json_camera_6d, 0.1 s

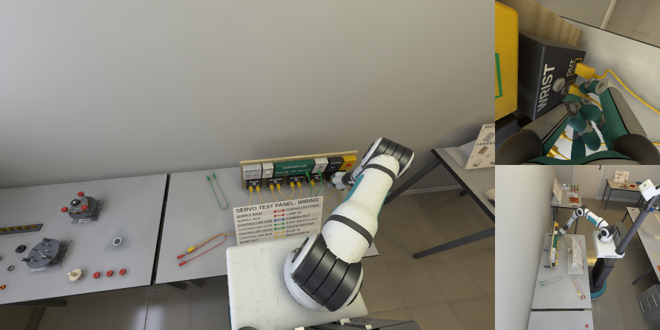R 519 99 1177, -2 14 99, -49 86 -13, 24, tips 0 33 86, 15 -2 145, -6 -11 125, -6 14 144, 18 6 101. Base. Camera 1875, 0 -60 -80
{"arm": {"position": [0.519, 0.099, 1.177], "rotation": [0.873, 0.485, -0.053, -0.487, 0.864, -0.126], "gripper": 0.024, "thumb": [0.000, 0.033, 0.086], "index": [0.015, -0.002, 0.145], "middle": [-0.006, -0.011, 0.125], "ring": [-0.006, 0.014, 0.144], "little": [0.018, 0.006, 0.101]}, "base": [0.000, 0.000, 0.000]}

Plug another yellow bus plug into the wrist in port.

{"arm": {"position": [0.518, 0.094, 1.181], "rotation": [0.874, 0.483, -0.048, -0.486, 0.866, -0.121], "gripper": 0.022, "thumb": [0.000, 0.028, 0.100], "index": [-0.005, 0.003, 0.132], "middle": [-0.015, -0.020, 0.106], "ring": [0.004, -0.003, 0.133], "little": [0.021, 0.007, 0.091]}, "base": [0.000, 0.000, 0.000]}
